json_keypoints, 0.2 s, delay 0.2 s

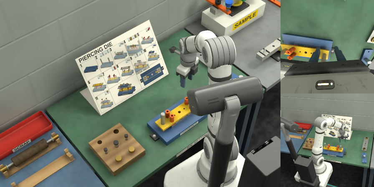R 456 -144 142, 0 1 -100, 32 -95 -1, 49. Base. Camera -519 674 1556, 56 -33 -76, -55 -83 -5
{"arm": {"points": [456.0, -144.8, 261.6, 444.7, -110.8, 142.0, 466.7, -176.5, 141.3]}, "base": [0.0, 0.0, 0.000]}

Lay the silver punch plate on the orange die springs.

{"arm": {"points": [518.2, -238.8, 245.5, 508.9, -200.2, 125.3, 526.6, -278.5, 125.6]}, "base": [-0.1, 0.0, 0.000]}
